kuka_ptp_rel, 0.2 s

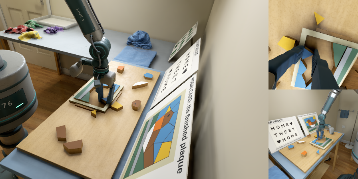R joints -33 41 113 0 25 -70, 451 271 39, 1 0 -100, -97 -23 -1, 28. Torso joints 255. Camera 887 -199 554, -41 71 -58, 83 55 9

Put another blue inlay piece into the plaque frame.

PTP_REL {A1 -0.03, A2 0.16, A3 -0.23, A4 0.00, A5 0.08, A6 0.03}
GRIP(25.9)
